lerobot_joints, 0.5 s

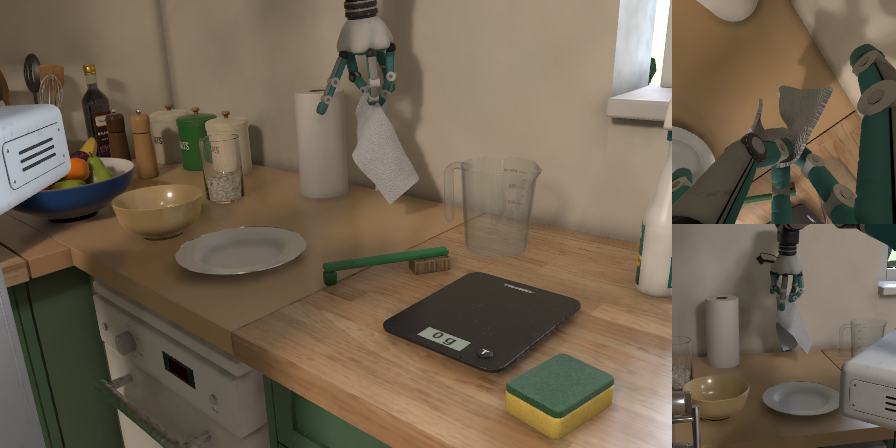R joints 37 67 34 -1 72 99, 676 -473 231, 8 -9 -99, -72 -69 0, 6, tips 0 1 142, 90 -29 145, 4 13 149, -14 13 140, -100 -33 140. Torso joints 863. Camera -507 -408 390, 95 1 -32, -1 -100 -5
{"j1.pos": 37.3, "j2.pos": 66.8, "j3.pos": 34.4, "j4.pos": -1.0, "j5.pos": 71.8, "j6.pos": 99.1, "grip.pos": 4, "thumb_x.pos": 0.0, "thumb_y.pos": 0.8, "thumb_z.pos": 142.5, "index_x.pos": 89.7, "index_y.pos": -29.3, "index_z.pos": 144.8, "middle_x.pos": 4.1, "middle_y.pos": 12.8, "middle_z.pos": 148.8, "ring_x.pos": -13.6, "ring_y.pos": 13.4, "ring_z.pos": 140.0, "little_x.pos": -100.0, "little_y.pos": -32.7, "little_z.pos": 139.9, "t1.pos": 862.8}

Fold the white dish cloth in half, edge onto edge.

{"j1.pos": 37.3, "j2.pos": 66.8, "j3.pos": 34.5, "j4.pos": -1.1, "j5.pos": 71.8, "j6.pos": 99.1, "grip.pos": 14, "thumb_x.pos": 0.0, "thumb_y.pos": 25.7, "thumb_z.pos": 119.9, "index_x.pos": 90.1, "index_y.pos": -29.4, "index_z.pos": 144.8, "middle_x.pos": -14.3, "middle_y.pos": -19.6, "middle_z.pos": 121.3, "ring_x.pos": -4.1, "ring_y.pos": 5.5, "ring_z.pos": 133.0, "little_x.pos": -100.1, "little_y.pos": -32.5, "little_z.pos": 140.2, "t1.pos": 862.8}
